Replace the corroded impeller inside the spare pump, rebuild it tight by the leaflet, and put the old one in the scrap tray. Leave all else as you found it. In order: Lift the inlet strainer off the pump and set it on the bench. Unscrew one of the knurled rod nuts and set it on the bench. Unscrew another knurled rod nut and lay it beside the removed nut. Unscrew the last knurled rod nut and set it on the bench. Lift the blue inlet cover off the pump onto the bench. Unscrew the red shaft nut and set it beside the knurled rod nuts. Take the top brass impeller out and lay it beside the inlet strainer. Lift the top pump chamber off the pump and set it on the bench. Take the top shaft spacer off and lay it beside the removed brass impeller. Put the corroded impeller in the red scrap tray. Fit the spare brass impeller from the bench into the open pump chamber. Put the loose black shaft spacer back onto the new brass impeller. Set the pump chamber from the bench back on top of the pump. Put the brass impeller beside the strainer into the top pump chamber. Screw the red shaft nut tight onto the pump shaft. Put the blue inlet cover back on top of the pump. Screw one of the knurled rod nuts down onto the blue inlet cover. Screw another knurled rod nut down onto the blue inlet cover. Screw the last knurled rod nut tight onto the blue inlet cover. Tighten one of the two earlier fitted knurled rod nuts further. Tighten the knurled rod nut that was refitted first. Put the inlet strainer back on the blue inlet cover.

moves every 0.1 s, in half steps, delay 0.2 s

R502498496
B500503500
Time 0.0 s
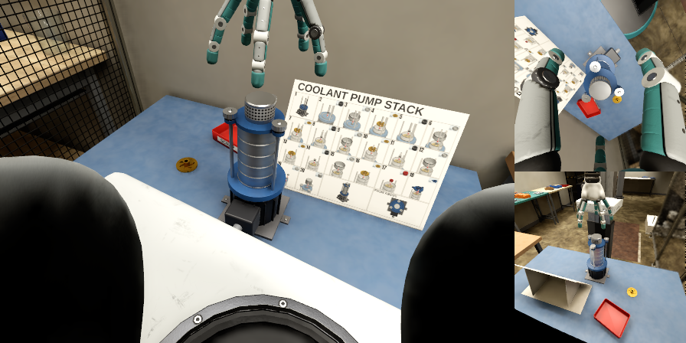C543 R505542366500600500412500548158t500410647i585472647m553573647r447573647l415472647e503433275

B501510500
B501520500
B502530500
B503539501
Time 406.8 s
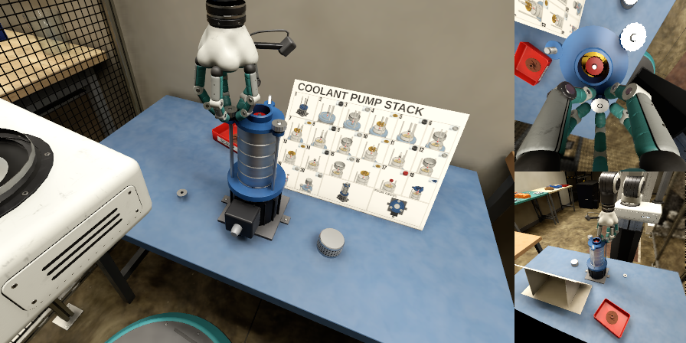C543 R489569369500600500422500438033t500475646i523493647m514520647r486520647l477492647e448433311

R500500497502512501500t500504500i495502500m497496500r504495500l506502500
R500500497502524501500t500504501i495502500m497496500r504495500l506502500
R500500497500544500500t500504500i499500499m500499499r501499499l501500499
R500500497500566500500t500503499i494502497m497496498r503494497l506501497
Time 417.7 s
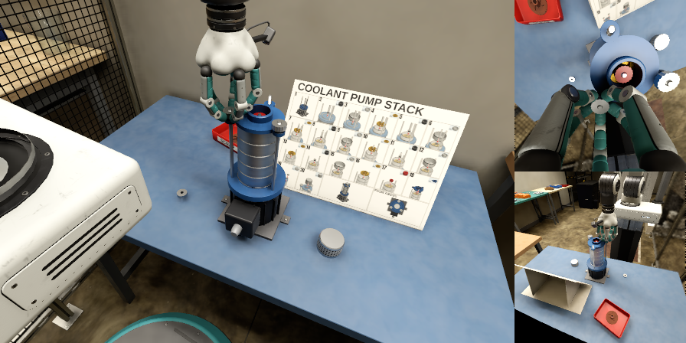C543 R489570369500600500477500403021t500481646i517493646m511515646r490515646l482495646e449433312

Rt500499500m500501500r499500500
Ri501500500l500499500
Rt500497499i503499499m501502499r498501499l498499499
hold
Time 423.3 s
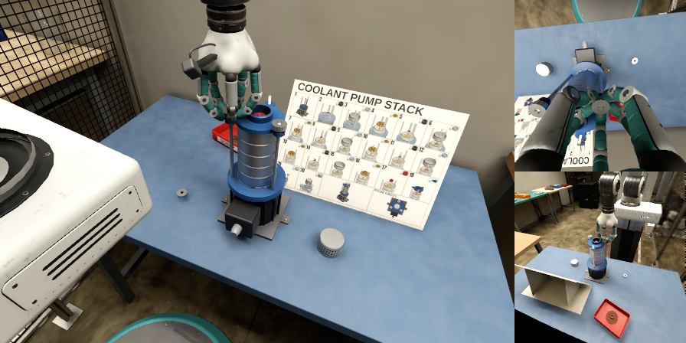C543 R489570369500600500494500600021t500482647i518494646m512515646r490515646l483495646e449433312

R498498499500604500500l517504490
R500498497500606500500
R500498497500606500500
R500498497502606501500
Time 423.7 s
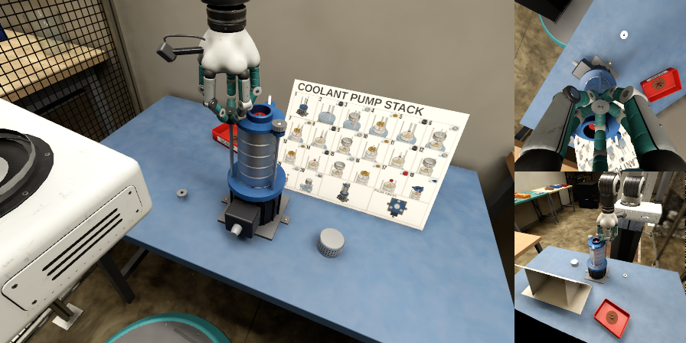C543 R489570369500600500567500575021t500482647i518494646m511515646r490515646l483495646e449433312

R501498498502606501500
R501498498500606500500
R500498500500606500500
R501498498500606500500
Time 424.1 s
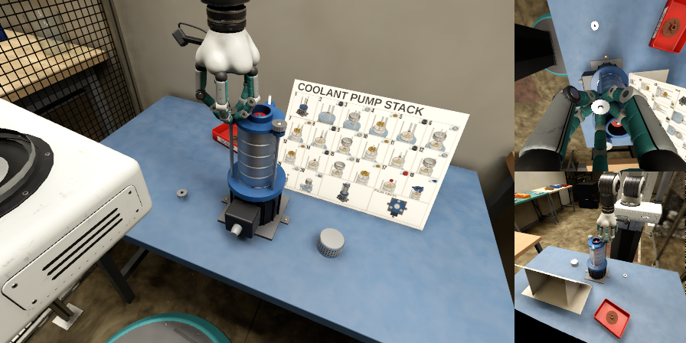C543 R489570369500600500600500505021t500482647i518494646m511515646r489515646l483495646e449433312

R501498498500604500500
R500498497500604500500i484506490m488489491l518503490
R501498498502606501500
R501498498502606501500
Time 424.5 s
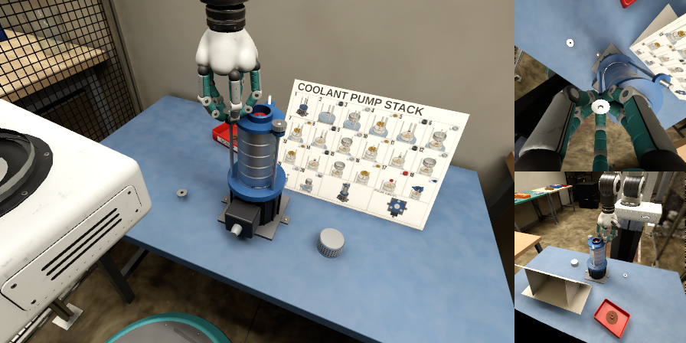C543 R489570369500600500574500433021t500482647i518494646m511515646r489515646l483495646e449433312

R500498497500606500500
R500498497500598500500
R500498497500586500500t500511494i486505492m490489492r508487492l515503491
R500498497500566500500t500505498i495503497m496495497r503494497l507501497
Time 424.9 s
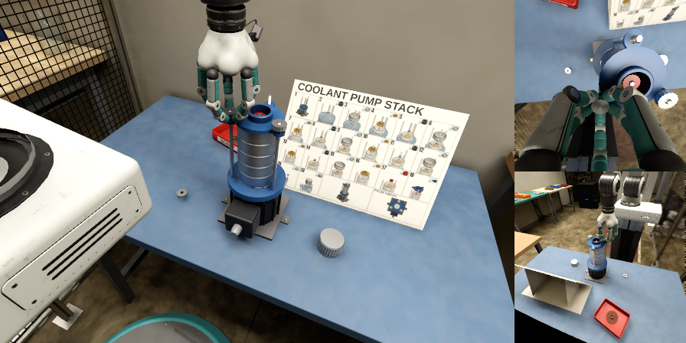C543 R489570369500600500513500401021t500482647i518494646m511515646r489515646l483494646e449433312

R500498497500546500500t500499500i501502500m499500500r499500500l500499500
R501500496500526503500i502502500m499501500l500499500
Rt500499500r499500500l499499500
R501500498i501501499m500501499r499500499
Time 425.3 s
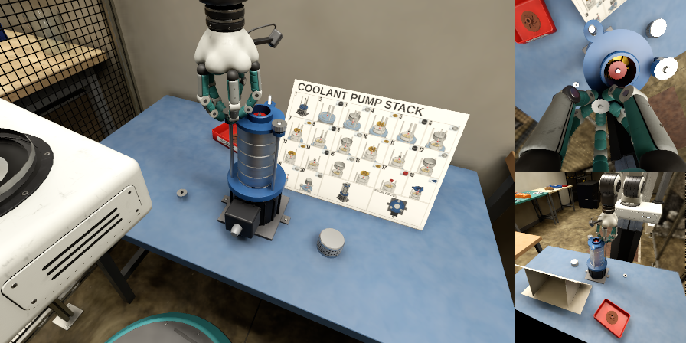C543 R489570369501600500461500408024t500480647i519493647m513516647r489516647l481495647e448433312

Rt500498499i503500499m501502499r498501499l498499499
R500500497500500500500t500496499i505499500m502504499r497503499l497499499
Rt500495500i506499501r498503500
R501494498500490500500t500498500m501501500r499502500
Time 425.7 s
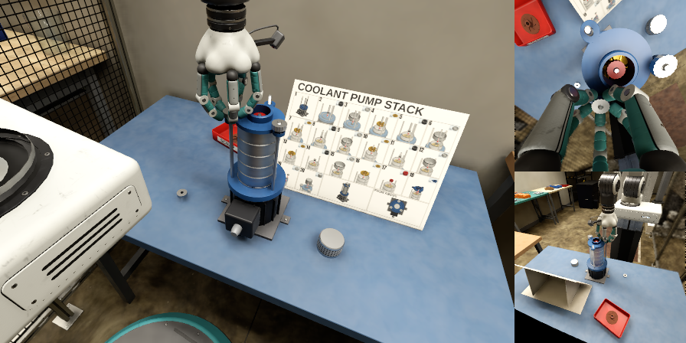C543 R489570369500600500460500408027t500479646i519493645m513517646r487517646l480494646e449433312

R503490497500476500500i506499501
R503492497500458500500
R501496498500440500500i503498501
R500496500502424501500
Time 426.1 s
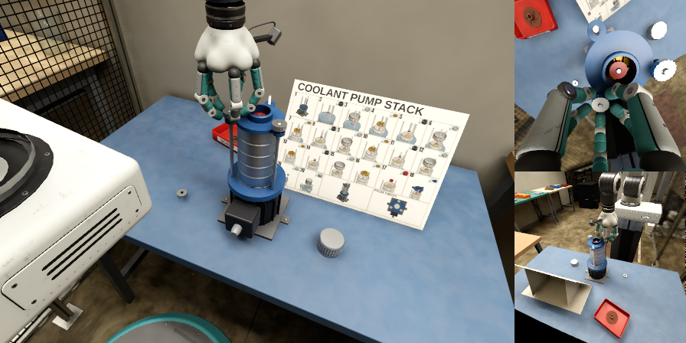C543 R489569369500600500471500404032t500476646i524493646m514519646r486519646l478493646e448433311

R501496498502412501500
R503496497500408500500i499500500
R501498498500408500500i497501500r500500501
R500498500500406500500m500500501l499499501
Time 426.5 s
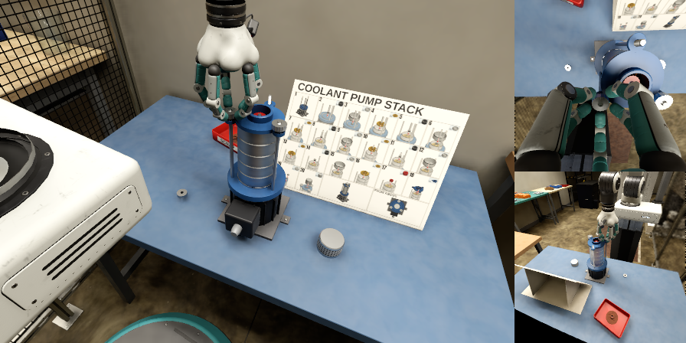C543 R489568369500600500521500402032t500476646i526492647m514519646r486519646l478493646e448433311

R500500497500406500500
R500500497500408500500
R500500497500408500500
R501500498500416500500
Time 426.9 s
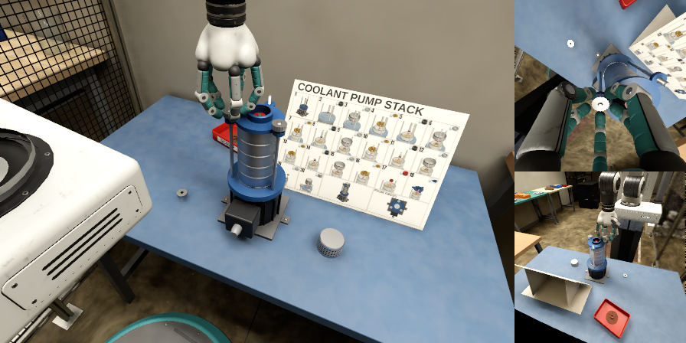C543 R489568369500600500584500447032t500476646i523492647m514519647r486519647l477492647e448433311

R500500497500428500500
R500504497500446500500
R500508497500464500500t500501500i499500500m499499500r501499500l502501500
R501506498t500504500i496501500m497496500r503496500l505502500
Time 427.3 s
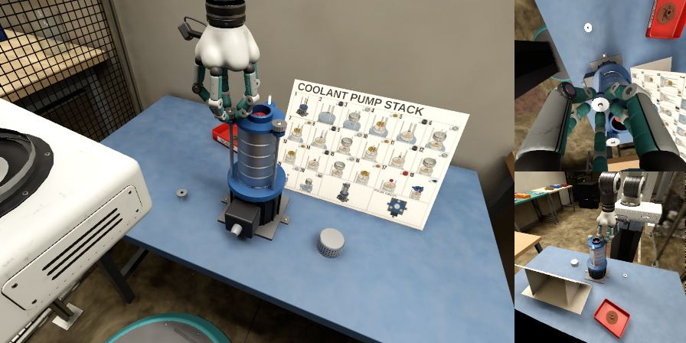C543 R489569369500600500600500503032t500476646i523493646m514519647r486519647l477492647e448433311

R501502498502502501500l505502500
R501498498502516501500t500504500i495502500m496495500r503496500l506502500
R501498496500530500500t500504500i495502500m498497499r500500499l501500499
R500500497500550500500t500499500i495502500m499499499r500500499
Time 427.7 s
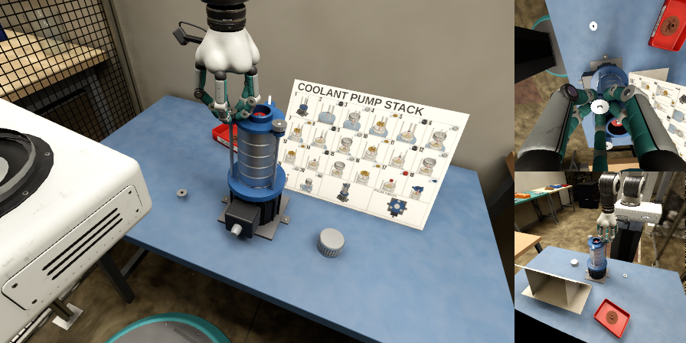C543 R489570369500600500599500511026t500479646i520493647m512517647r488517647l480493647e449433312

R500500497500572500500t500504498i494502497m495494496r504494497l508502496
R500500497500588500500t500508496i489504493m490489493r508488494l514504494
R500500497500598500500t500512494i483506489m487484489r512483490l520506490
R500498497500604500500i485506490m488487490r510485490l518506490
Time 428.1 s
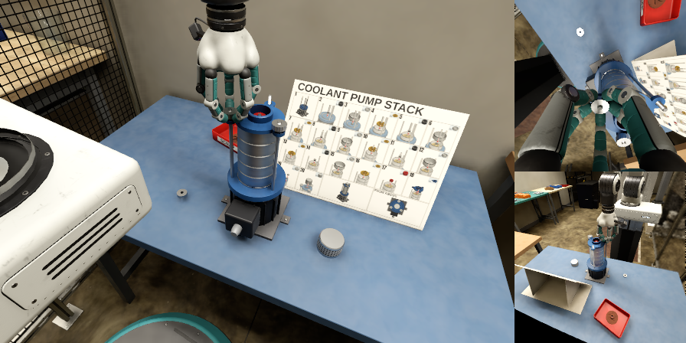C543 R489570369500600500595500468023t500480646i518493647m512515647r489516647l481494647e449433312

R500498497500606500500t500511494i484507490m486488490r510484490l519505489
R500498497502606501500i484507489m486486489
R500498497502604501500
R500498497500598500500i484507490
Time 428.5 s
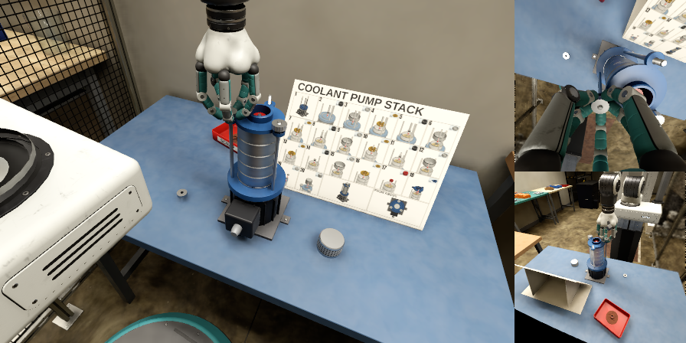C543 R489570369500600500545500411021t500481646i517493646m512514647r490516646l482494647e449433312

R500498497500590500500i485507491m487487490
R500498497500572500500t500505498i492503496m494493496r505493496l509503496
R500498497500550500500t500499500i501501500m499500500r500499500l500499500
R500500497500528500500m500501500r499500500l500499500
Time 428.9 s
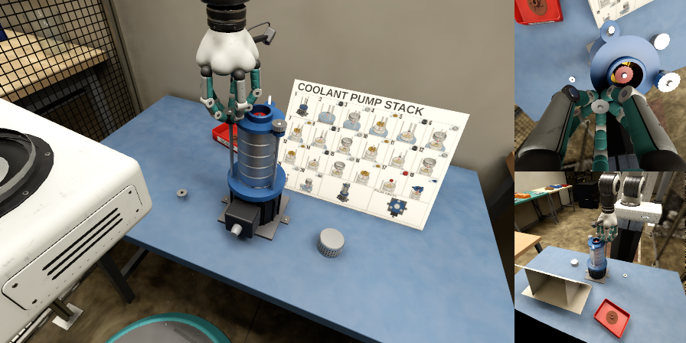C543 R489570369500600500477500403021t500481646i516492646m513513647r490516646l482495647e449433312

Ri501501500r499500500l499499500
Rt500500499i501501499m500501499r499500499
Rt500499499i502500499m500501499r499501499l499499499
Rt500497499i504500499m501503499r497503499l497499499
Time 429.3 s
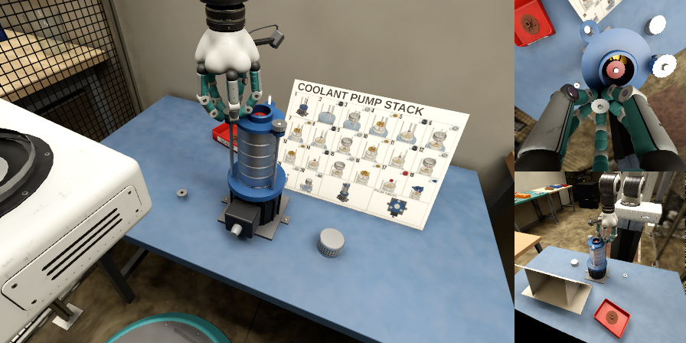C543 R489570369501600500460500408025t500479646i518492646m514515647r489517647l480494647e449433312

Rt500496500i505500500m501503500
R501496498t500498500m501502500
R501486498t500500501i505499501
R501474498t500499500i507498501m502503500r498502500l497499500
R500466497502494501500i504499501m501503500r498502500
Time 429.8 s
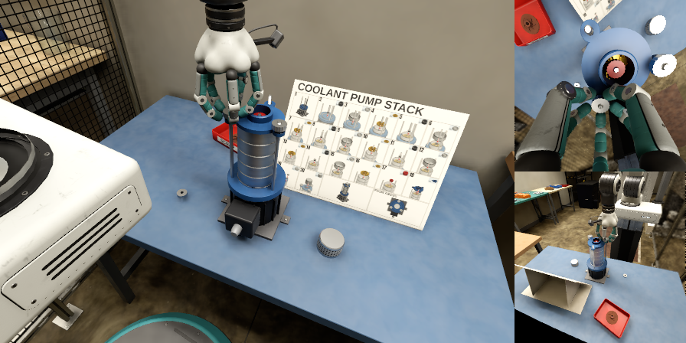C543 R489569369500600500460500408032t500476646i521492645m515518646r487520646l478493646e448433312

R494464500500482500500t500498501i501500501r498501501
R476468506500460500500t500498501m500502501
R454478513499438502500m499501500
R431492522500420500500
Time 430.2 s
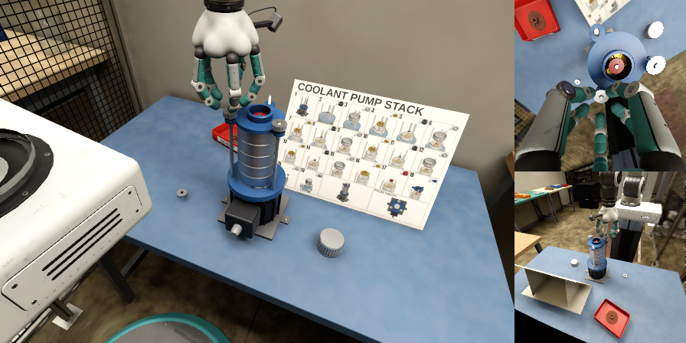C543 R488562369500600500469500405036t500474646i526491647m516520646r485522646l475492646e445432307

R417502529500408500500
R413508531502402501500
R416516527500400503500
R427528524500400503500
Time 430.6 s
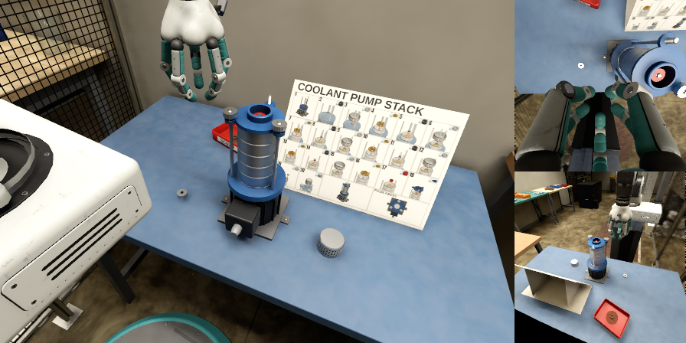C543 R472561375501600500531500405037t500473647i525491647m515521646r484521647l475492646e441431305

R438540520502400501500
R452554516502400501500
R464566511502402501500
R481582507500402503500
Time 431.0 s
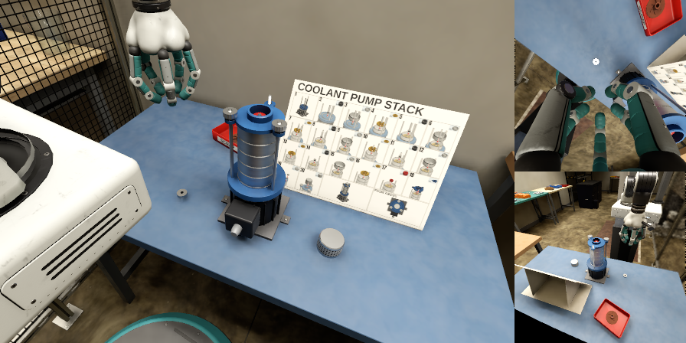C543 R456568380501600500588499452037t500473647i525491647m515521646r484521647l475492646e440432310

R492592501500402500500
R498598499502402501500
R500600497502402501500
R501602498502404501500
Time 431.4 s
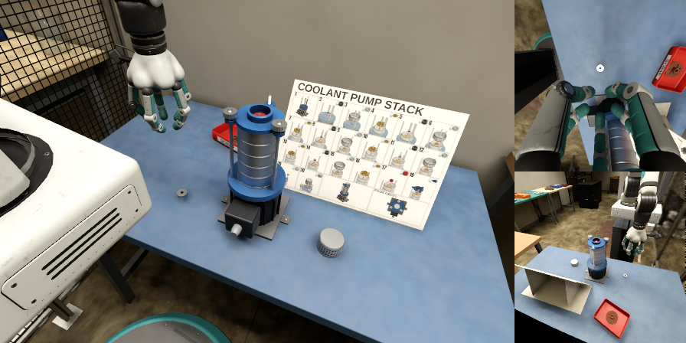C543 R452587382500600499597500524037t500473647i525491647m515521646r484521647l475492646e442437327

R500602497502404501500
R500600497503404500500
R501594496501408498500
R501580496501420498500
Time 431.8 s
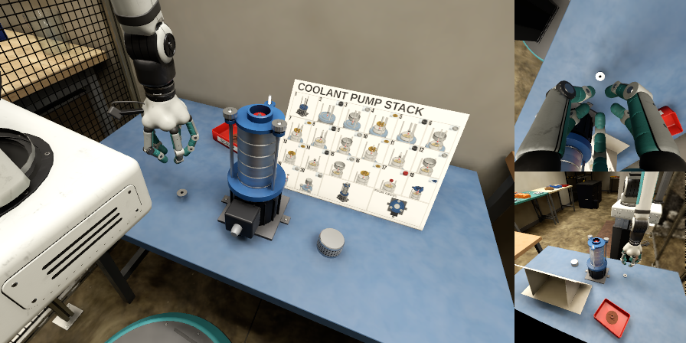C543 R452607382499600499564501577037t500473647i525491647m515521646r484521647l475492646e446449348

R500564497502436501500
R500544497502456501500
R501526496500474500500
R501510498501488498500
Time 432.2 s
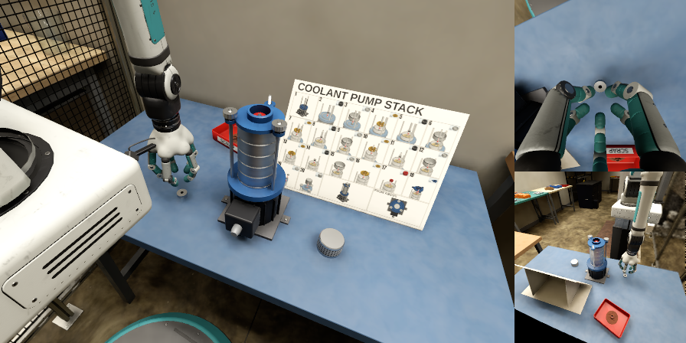C543 R452625382500600500509500600037t500473647i525491647m515521646r484521647l475492646e449463362

hold
hold
hold
hold
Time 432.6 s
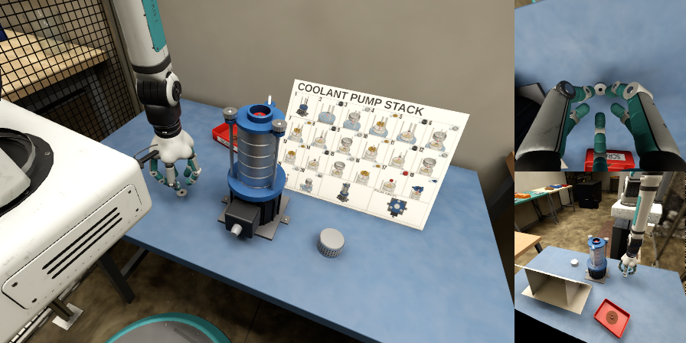C543 R452629382500600500497500600037t500473647i525491647m515521646r484521647l475492646e449466364

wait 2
R500506497
R500516497499500502500
R500530497
R501538498
R500540497
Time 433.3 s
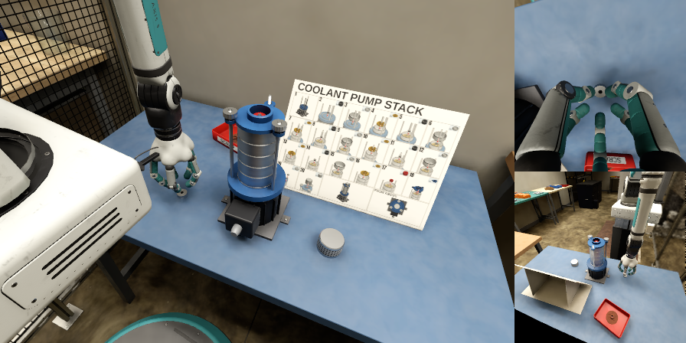C543 R452632382500600499497501600037t500473647i525491647m515521646r484521647l475492646e449468365

R500536497
R501528498
R501518498t500502500i498501500m499499500r501498500l501500500
R500510497t500506500i495502500m497496500r503496500l504501500
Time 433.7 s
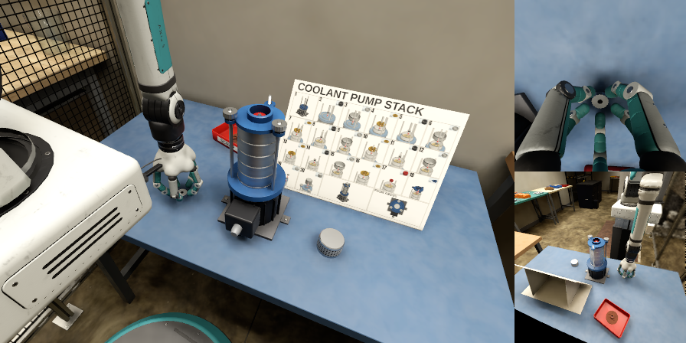C543 R452640382500600499497501600037t500473647i525491647m515521646r484521647l475492646e450476370

R500504497i495502500r503496500
Rt500506500i495502500m497496500r504496500l504501500
Rt500506500i495502500m497496500r504496500l504502500
Rt500506500i495502500m497496500r504496500l504502500
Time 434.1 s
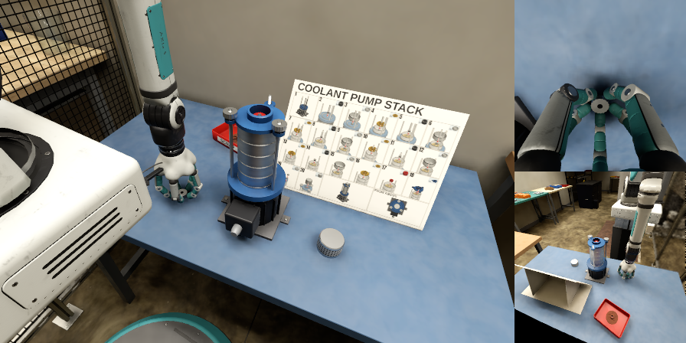C543 R452643382500600499497501600028t500479647i521493647m513518647r487518647l478493646e450479372

Rt500500499m500500499r500499499l504502500
Rt500503499i497501499m499498499r502497499l501500500
Rt500509496i491503495m494492495r506491495l507502496
Rt500514494i484505491m490486492r510486491l514504492
R501488498502498501500t500516491i480506488m488483489r513482488l518506489
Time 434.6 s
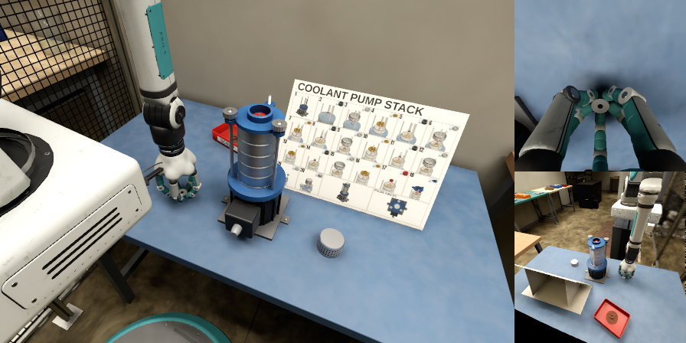C543 R452643382500600499497501600025t500480647i518494648m512517647r488517648l481494647e450479372

R500474497502496501500l517505490
R500454497502484501500t500515492
R501434498500472500500
R501412498500460500500i482506489
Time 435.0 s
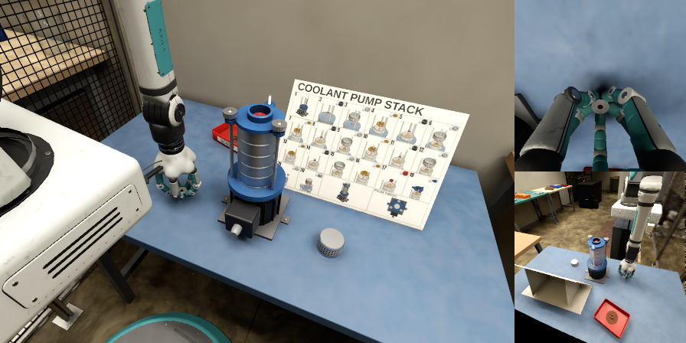C543 R452640382500600500496500600021t500483647i517495647m511515646r489516647l482495646e450476370

R501398498500452500500
R500392497500448500500
R501390496500448500500
R501390498500448500500
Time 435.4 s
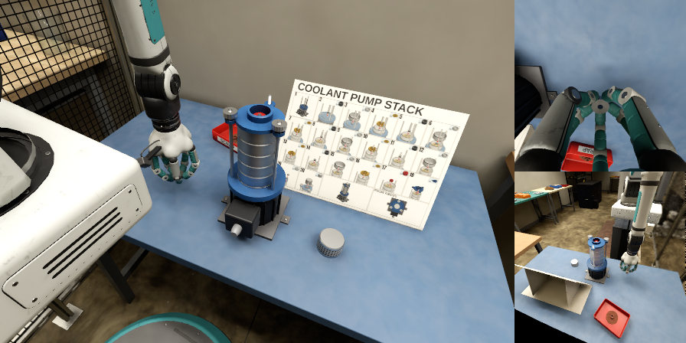C543 R452622382500600500468500595021t500483647i517495647m511515646r489516647l482494646e448460359

R501390498500448500500
R503390500499446502500
R507390498497446500500
R517392499498444499500
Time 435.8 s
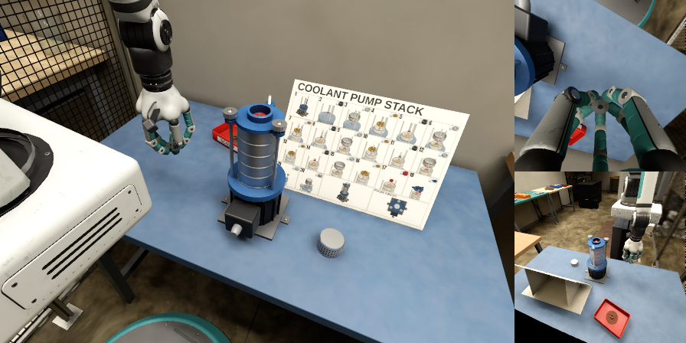C543 R452599382500600501434499575021t500483647i517495647m511515646r489516647l482494646e445443340

R530396499500440500500
R550406501500436500500
R568416503500434500500
R584434504499434502500
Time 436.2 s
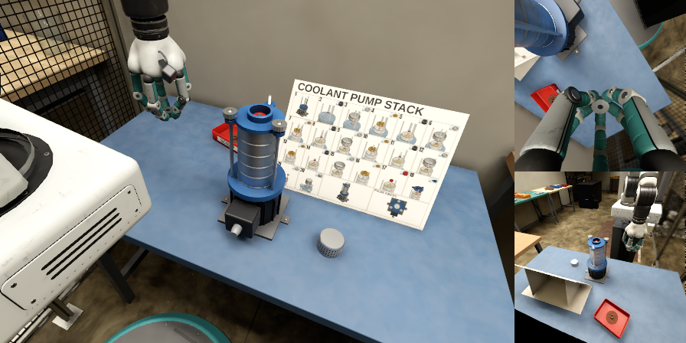C543 R456575382500600500408500540021t500483647i517495647m511515646r489516647l482494646e442434319

R597450504499436502500
R605466504498442499500
R608476503500446497500
R609482502501446498500
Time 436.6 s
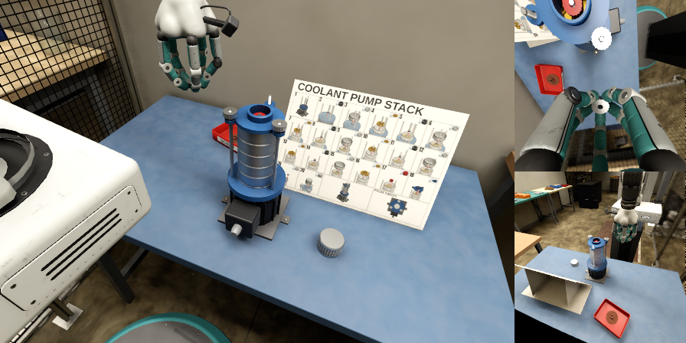C543 R470562383499600500400499498021t500483647i517495647m511515646r489516647l482494646e443432311

R608484501501448498500
R599488501501452498500
R585496502498460499500
R554510502498474499500
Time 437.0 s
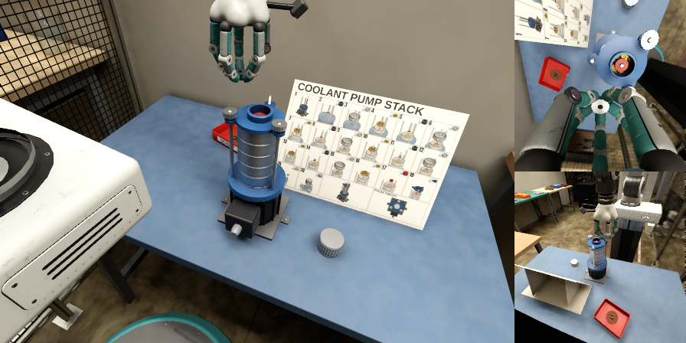C543 R493556384499600500409499458021t500483647i517495647m511515646r489516647l482494646e450434315

R523520498501488498500
R505514497
R500504497
hold
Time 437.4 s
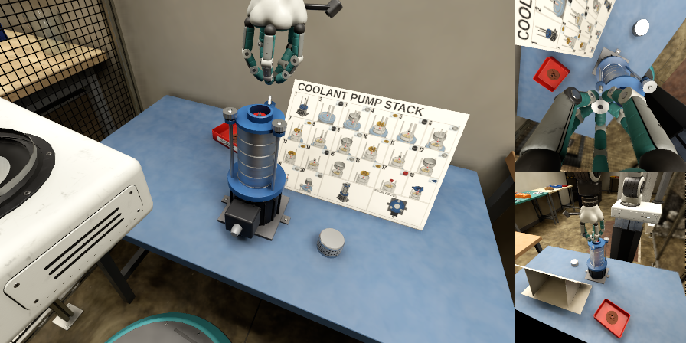C543 R509558385499600500423499436021t500483647i517495647m511515646r489516647l482494646e457437320

hold
hold
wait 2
R500506497
R500514497
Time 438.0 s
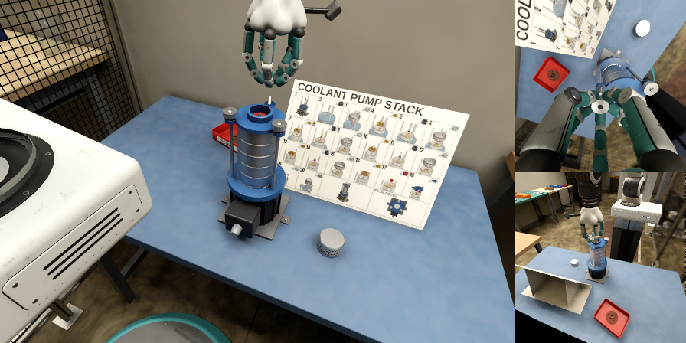C543 R509559385500600500423500436021t500483647i517495647m511515646r489516647l482494646e457437320

R500518497
R498518496
R498518496
R500518497
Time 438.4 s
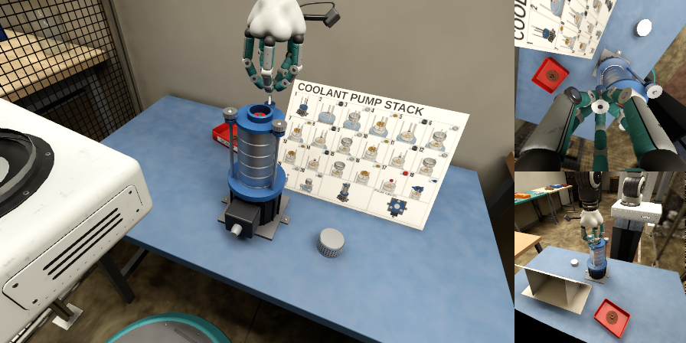C543 R509562385499600500423500436021t500483647i517495647m511515646r489516647l482494646e458437321

R501518498
R501516498m489485490r513484488l516505491
R500516497
R500514497
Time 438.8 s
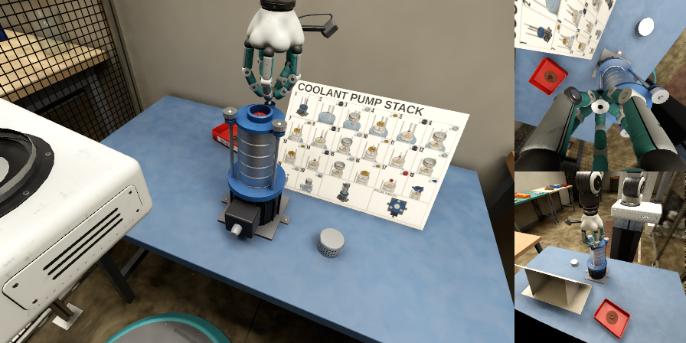C543 R509566385499600500423500436021t500483647i517495647m511515646r489516647l482494646e460438323

R500506497
hold
hold
R498502499500512500500
R498502499500530500500
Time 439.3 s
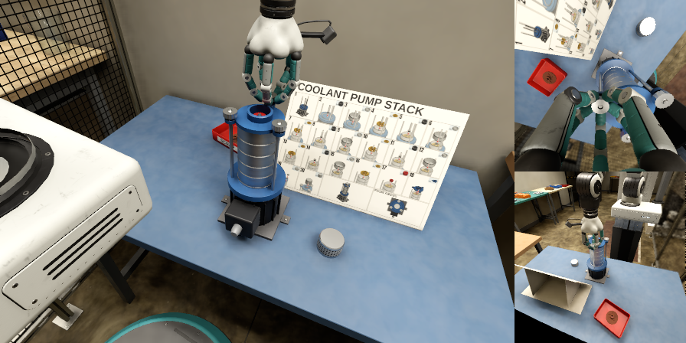C543 R509569384500600500423500436021t500483647i517495647m511515646r489516647l482495646e461439324

R500502497500554500500
R500502497500574500500
R498502499500592500500
R498502499500602500500
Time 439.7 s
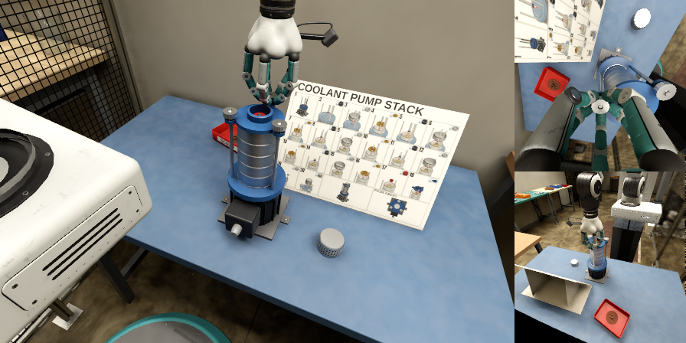C543 R509569384500600500411500455021t500483647i517494647m512515646r490516647l482495646e461439324

R498502499500606500500
R498500499500608500500i482508488m487486490r511482488l516504491
R498500499500608500500
R500502500500606500500
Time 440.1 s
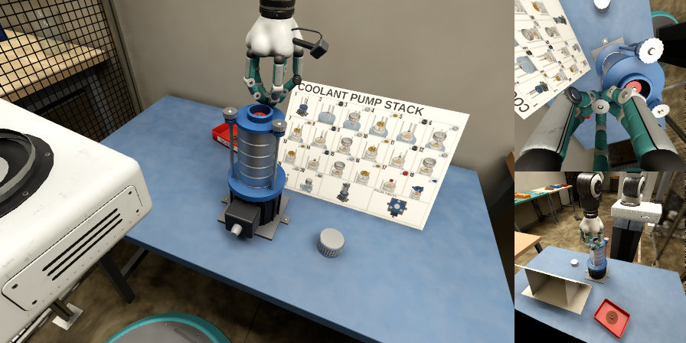C543 R509569384500600500401500515021t500483647i517494647m512515646r490516647l482495646e461439324

R500502500500606500500
R500500500501608498500
R500500500501608498500
R500500500502608501500
